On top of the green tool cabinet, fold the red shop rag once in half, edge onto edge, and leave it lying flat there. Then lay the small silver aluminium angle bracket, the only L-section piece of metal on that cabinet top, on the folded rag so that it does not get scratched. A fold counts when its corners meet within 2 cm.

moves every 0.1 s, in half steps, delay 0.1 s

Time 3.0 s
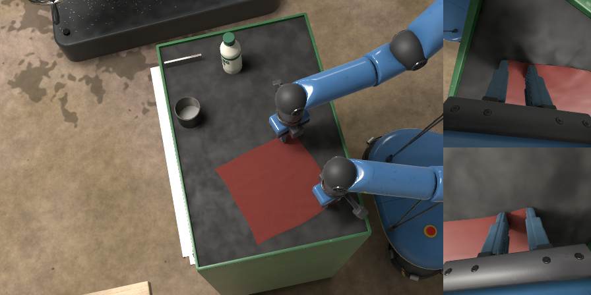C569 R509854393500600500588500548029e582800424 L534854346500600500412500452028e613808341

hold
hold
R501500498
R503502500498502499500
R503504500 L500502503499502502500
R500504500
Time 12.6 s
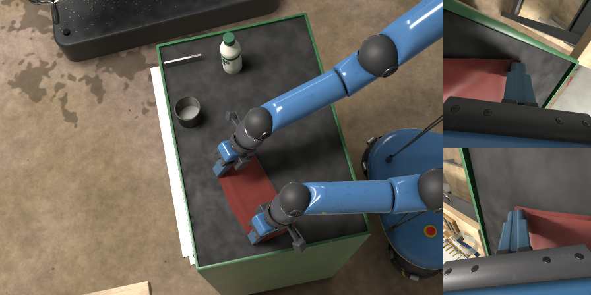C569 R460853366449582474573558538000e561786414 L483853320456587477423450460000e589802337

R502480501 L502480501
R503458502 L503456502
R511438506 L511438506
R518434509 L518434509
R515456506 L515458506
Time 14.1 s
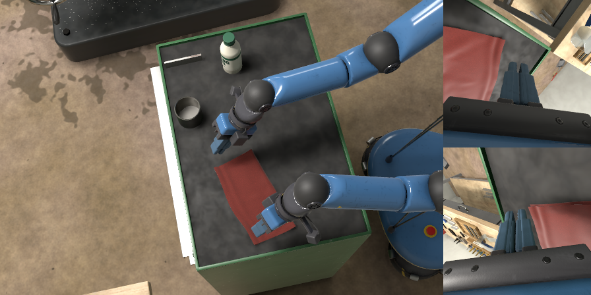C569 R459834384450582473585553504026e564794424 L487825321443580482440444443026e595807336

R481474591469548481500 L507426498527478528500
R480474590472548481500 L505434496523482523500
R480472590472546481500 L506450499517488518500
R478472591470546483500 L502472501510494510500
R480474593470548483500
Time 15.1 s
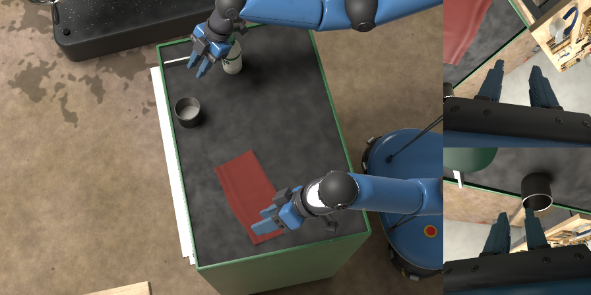C569 R447820432454584470557503418026e552783449 L488810321431571487460447425040e598809335

R480476590472546484500
R482480577476538485500
R486484558481530488500
R493490532492518494500
hold
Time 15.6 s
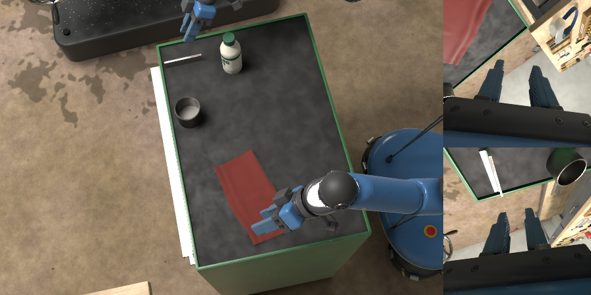C569 R442815453455584469523477405026e547771458 L488810321431571486460447425040e598809335

hold
hold
hold
hold
hold
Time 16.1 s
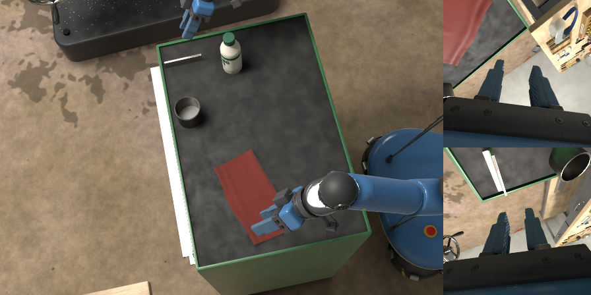C569 R442815453455584469522477405026e547771458 L489810321431571486460447425040e598809335

L502498501
hold
hold
L500500500
R500508500e499506502 L500508500e500508500
R500522500e499522502 L500522500e500524500
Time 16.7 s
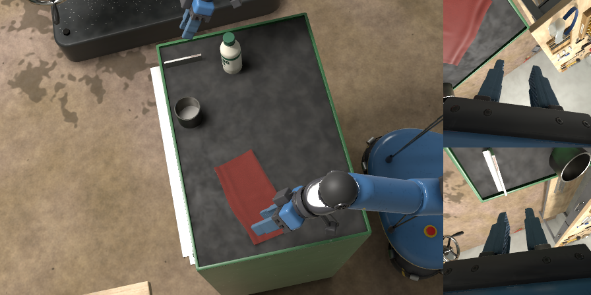C569 R442816453455584469522477405026e547772458 L489810321431571486460447425040e598809335

R500538500e500538500 L500538500e502538501
R500548500e502542501 L500548500e504544501
R500550500e502540501 L500550500e504544501
R500542500e500540500 L500542500e502542501
R500540500e500540500 L502540501e502542501
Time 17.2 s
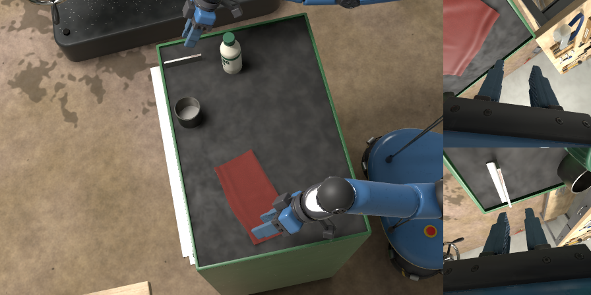C569 R442828453455584469522477405026e547783458 L488823321431571486460447425040e598821335

R502538501e500540500 L502540501e502542501
R503538500e502540501 L500538500e500540500
R500532500e500538500 L501532498e497538500
R500520500e499532502 L501520498e496532499
hold
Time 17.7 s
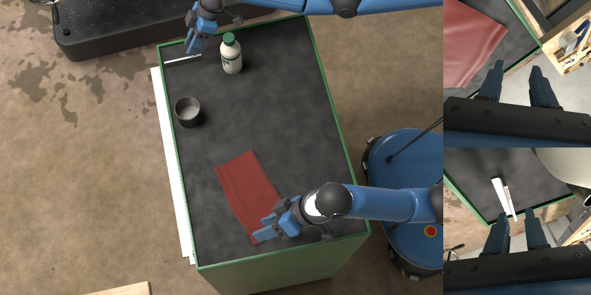C569 R442838453455584469522477405026e547793458 L489832321431571486460447425040e598831335

hold
hold
L502500501
hold
R500510500499498502500
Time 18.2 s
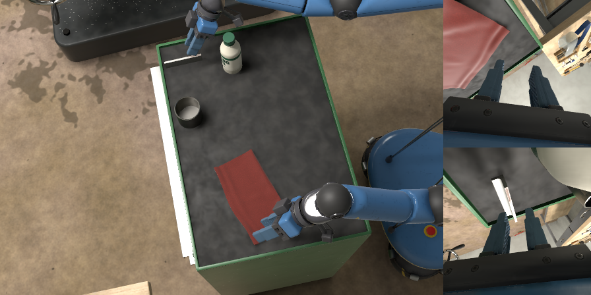C569 R442838453455584469522477405026e547794458 L489832321431571486460447425040e598831335

R503526500497496500500
R504538501498496499500
R503540500
R503534500500498500500
R503526500
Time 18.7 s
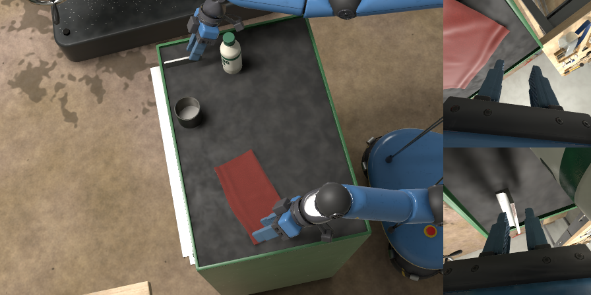C569 R443847453456584467525476406026e547793459 L488832321431571486460447425040e598831335

R502518501
hold
hold
R500498500500500500474
hold
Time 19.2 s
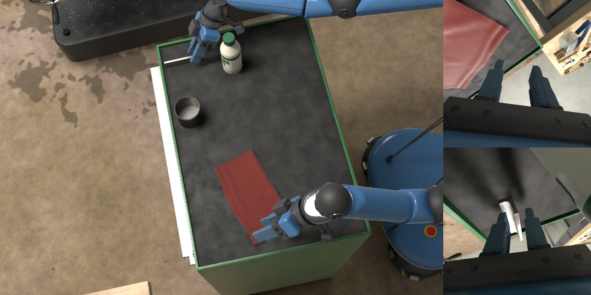C569 R443849453456584467525476406026e547793459 L488832321431571486460447425040e598831335

hold
hold
hold
hold
hold
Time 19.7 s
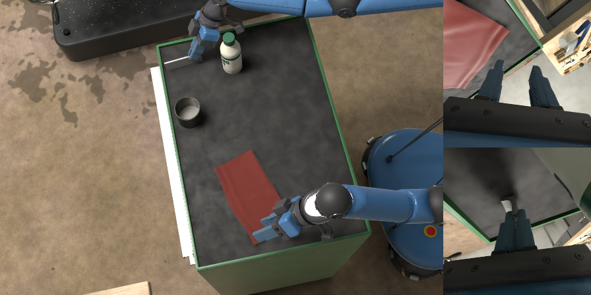C569 R443848453456584467525476406005e547793459 L489832321431571486460447425040e598831335

hold
R506476489504488498500
R511444476510476497500
R515426456512466497500
R526426439512460497500
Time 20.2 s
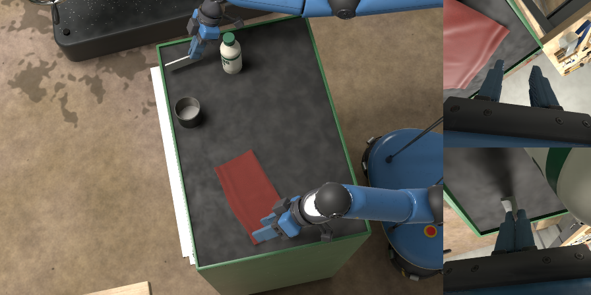C569 R445839448463586466540481410005e546791457 L488832322431571486460447425040e598831335

R532436424511460498500
R537452415508460499500
R540468410506460499500
R541480406506462499500
R543490404504462501500
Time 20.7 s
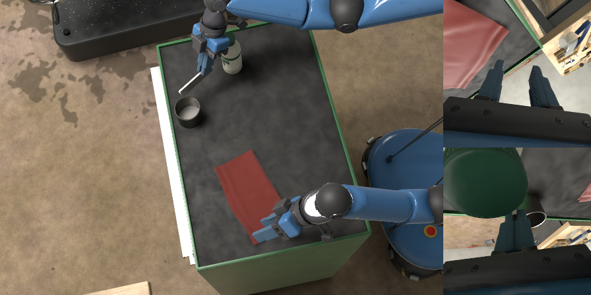C569 R455828425477590462570488430005e546794446 L488832321431571486460447425040e598831335

R543496404502464501500
R543502404502466501500
R543508404500466503500
R541512406499468504500
R542516409498468503500
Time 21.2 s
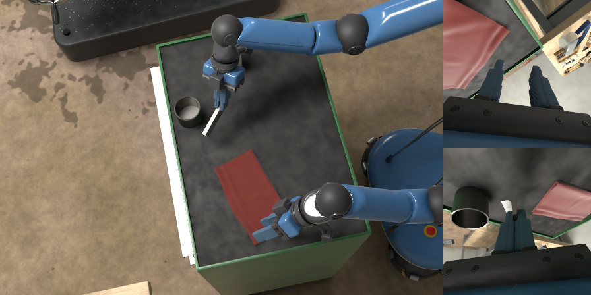C569 R467829399488590458590491456005e550800434 L488832321431571486460447425040e598831335

R542518409498466503500
R540520407498466503500
R537522408496466505500
R536524409496464505500
R536528409495460506500
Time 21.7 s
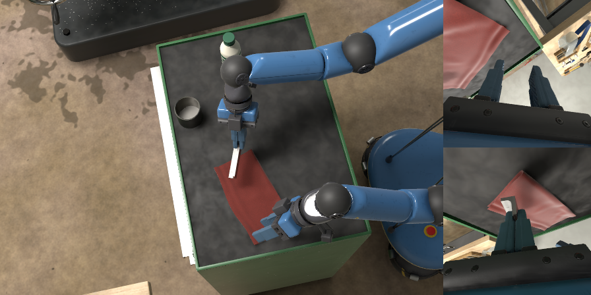C569 R478836373500589454599494489005e553801423 L488832321431571486460447425040e598831335

R534528413494458508500
R526526429494462508500
R517518448494468505500
R509508472496482502500
R502500494499494502500
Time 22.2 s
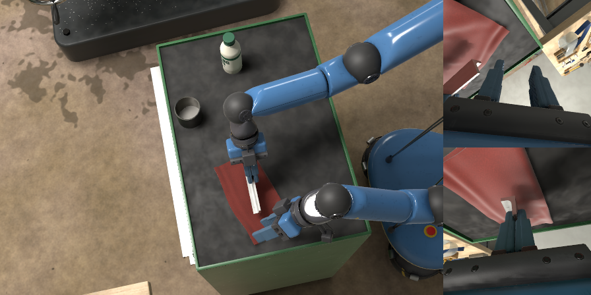C569 R485842356511587451598499520005e553795414 L488832321431571486460447425040e598831335

hold
hold
R502500501
hold
R501506498
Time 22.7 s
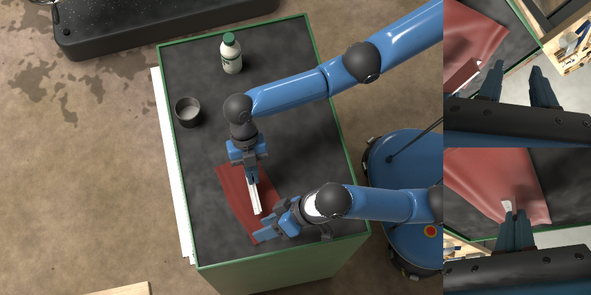C569 R485842356511587451598500521005e553795415 L488832321431571486460447425040e598831335

R503520500
R502526501
R502524501
R500516500
R500510500
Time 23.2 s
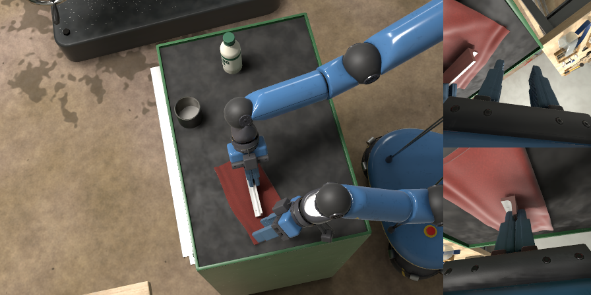C569 R485848356511586451598499521005e553796415 L488832321431571486460447425040e598831335

R500506500
hold
hold
hold
R500498500500500500525
hold
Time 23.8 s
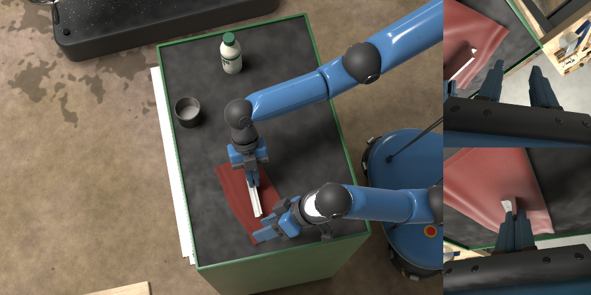C569 R485849356511587451598499521005e553796415 L488832321431571486460447425040e598831335

hold
hold
hold
hold
R502496501
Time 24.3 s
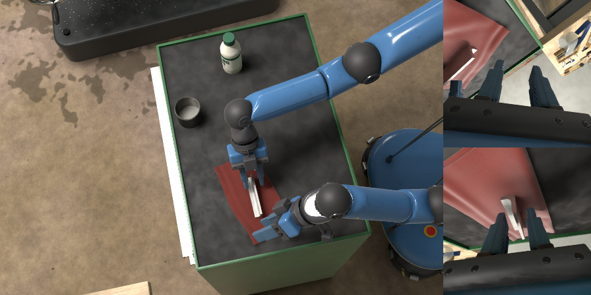C569 R485848356511587451598499521030e553795414 L488832321431571486460447425040e598831335

R501474506
R499446512
R497428520
R495420529
R494422531
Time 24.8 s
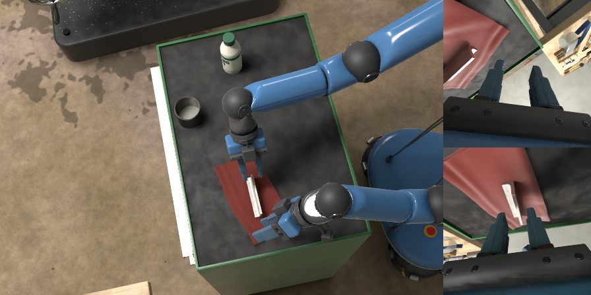C569 R484834361511587451598500521030e552796417 L488832321431571487460447425040e598831335

R495434526
R499462514
R499488504
R500500500
hold
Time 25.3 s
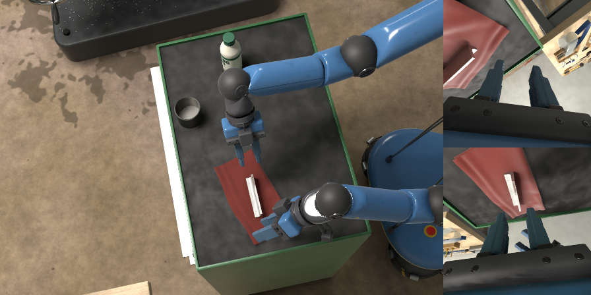C569 R483825364511587451598499521030e550793418 L488832321431571486460447425040e598831335

hold
hold
hold
hold
hold
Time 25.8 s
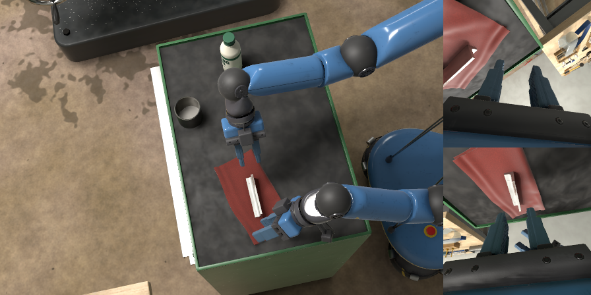C569 R483825364511587451598499521030e550793418 L488832321431571486460447425040e598831335

hold
hold
hold
hold
hold
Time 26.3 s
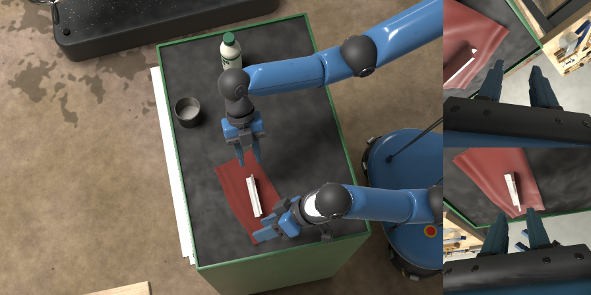C569 R483825364511587451598499521030e550793418 L488832321431571486460447425040e598831335

done
